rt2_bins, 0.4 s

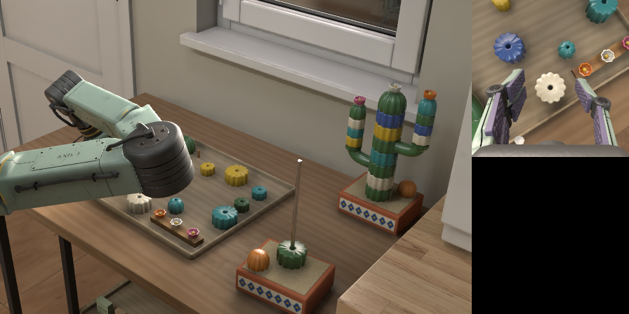R 607 -17 89, 42 -28 -86, -55 -84 0, 69. Base. Camera -208 -955 860, 67 54 -50, 64 -77 3

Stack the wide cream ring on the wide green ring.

0 128 128 101 128 128 130 109 128 128 128
